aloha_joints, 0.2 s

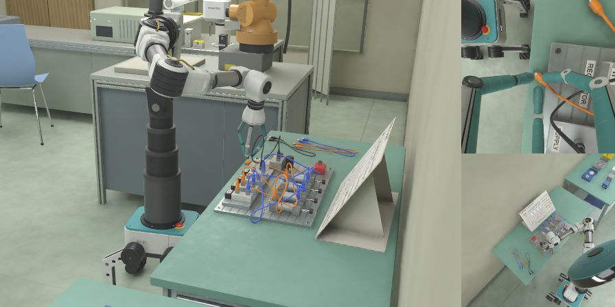R joints 74 68 -89 132 85 -76 95, 402 -216 44, -12 20 -97, 84 -50 -20, 13, tips 0 -13 199, 11 7 198, -11 6 198. Torso joints 343. Base. Camera 684 -2142 787, -17 92 -36, 98 19 3
[1.296, 1.180, -1.560, 2.301, 1.485, -1.319, 1.650, 0.08, 0.000, -0.013, 0.199, 0.011, 0.007, 0.198, -0.011, 0.006, 0.198, 0.343, 0.000, 0.000, 0.000]

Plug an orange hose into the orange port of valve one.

[1.246, 1.260, -1.547, 2.296, 1.507, -1.172, 1.430, 0.04, 0.000, -0.010, 0.198, 0.008, 0.005, 0.197, -0.008, 0.004, 0.197, 0.343, 0.000, 0.000, 0.000]
